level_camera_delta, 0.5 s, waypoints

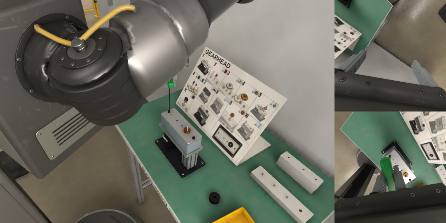R 7 441 614, 0 100 1, 99 0 10, 17. L -178 298 928, 0 100 0, -83 0 55, 110. Base. Camera 1554, 0 68 73, 100 0 0

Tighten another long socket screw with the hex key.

R500500500500444500483 L500500500 B500500500
